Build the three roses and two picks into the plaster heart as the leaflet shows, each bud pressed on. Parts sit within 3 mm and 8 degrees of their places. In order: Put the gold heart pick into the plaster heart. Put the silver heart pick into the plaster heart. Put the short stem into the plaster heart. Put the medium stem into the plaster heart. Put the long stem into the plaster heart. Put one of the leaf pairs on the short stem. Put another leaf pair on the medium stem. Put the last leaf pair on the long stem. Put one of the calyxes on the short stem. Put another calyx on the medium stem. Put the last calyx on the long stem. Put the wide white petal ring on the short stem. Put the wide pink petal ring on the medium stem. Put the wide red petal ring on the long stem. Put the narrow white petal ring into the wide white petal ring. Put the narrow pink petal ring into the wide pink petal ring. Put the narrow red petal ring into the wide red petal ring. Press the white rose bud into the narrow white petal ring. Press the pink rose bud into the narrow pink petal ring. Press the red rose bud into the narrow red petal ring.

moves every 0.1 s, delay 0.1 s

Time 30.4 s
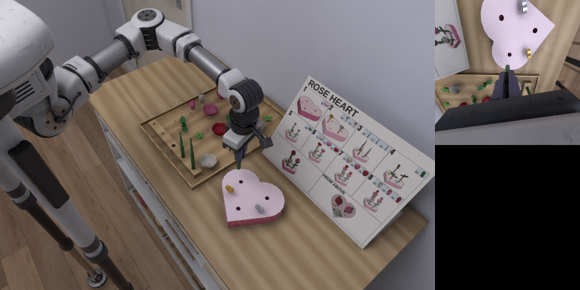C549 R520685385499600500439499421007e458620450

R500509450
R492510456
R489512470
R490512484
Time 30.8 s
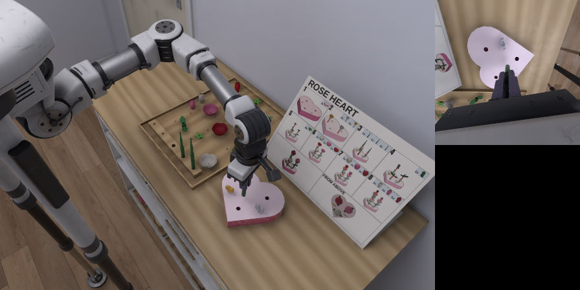C549 R521689364500600500439500421007e470622439

R494508494
hold
hold
hold
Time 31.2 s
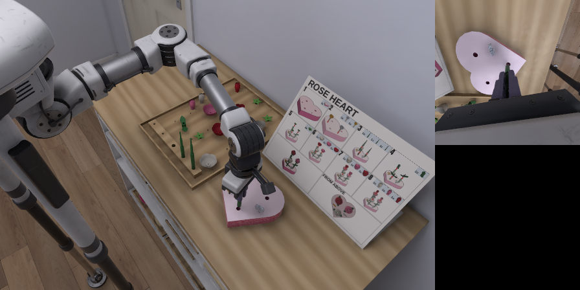C549 R518692360500600500439500421007e471623437

R500501500
R499503499
R498505498
R499505499
R500505500
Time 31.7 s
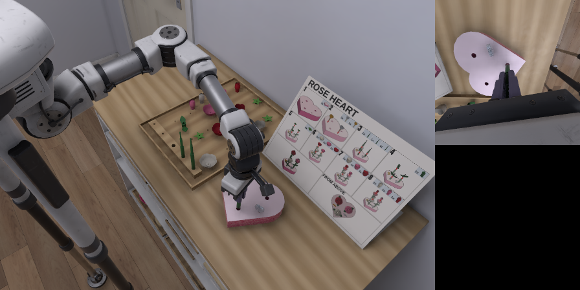C549 R518693360500600500439500421007e471624437

R500506500
R500506500
R500506500
R500506500
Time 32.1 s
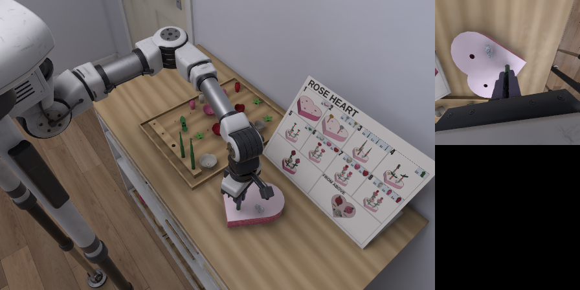C549 R518696360500600500439500421007e471625437

R500506500
R500506500
R500506500
R500506500
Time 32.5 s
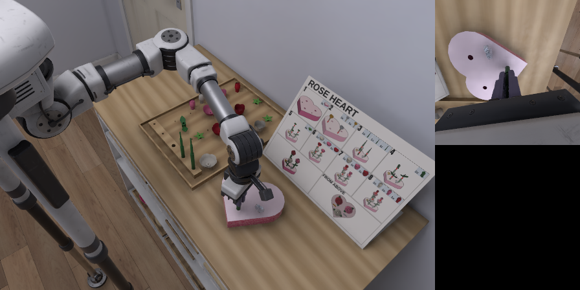C549 R518698360500600500439500421007e472626437

R500506500
R500506500
R500505500
R500504500
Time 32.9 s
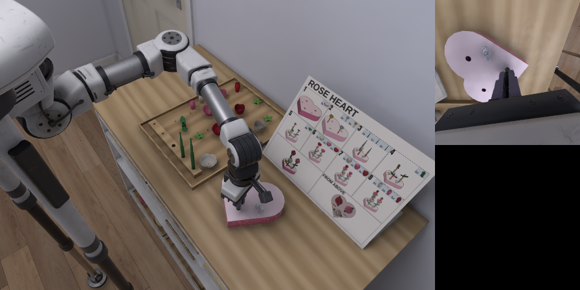C549 R518701360500600500439500421007e472627436

R500503500500500500514
R500501500500500500511
hold
hold
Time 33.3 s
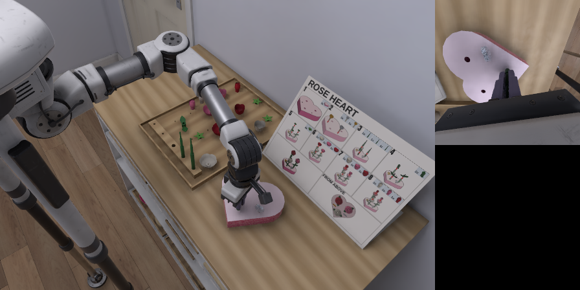C549 R518702360500600500439500421007e472628436

hold
hold
hold
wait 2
R499491501
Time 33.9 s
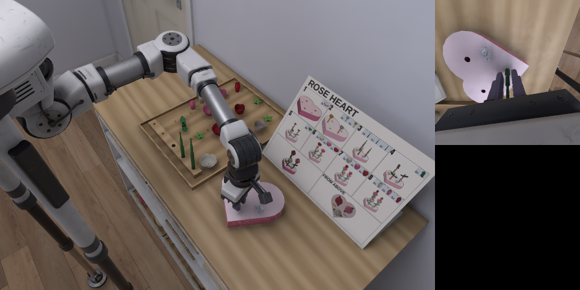C549 R518702360500600500439500421018e472628436

R499480501
R500467500
R499459499
R497457503
